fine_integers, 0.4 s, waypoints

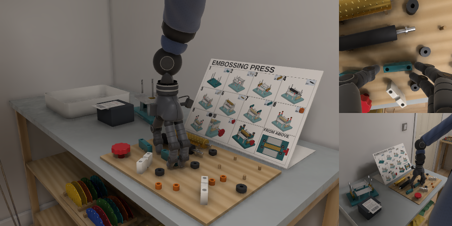R 560 -375 35, -1 0 -100, -16 -99 0, 81, tips 0 -51 176, 15 57 178, -15 48 178. Base. Camera 107 -975 389, 58 76 -29, 79 -61 0
55969,-37451,3480,-31305,2523,122,8130,0,-5129,17646,1517,5742,17788,-1517,4760,17771,0,0,0

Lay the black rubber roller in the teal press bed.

55965,-37451,6666,-31305,2523,123,8007,0,-5195,17645,1517,5092,17795,-1517,5017,17816,2,-2,1
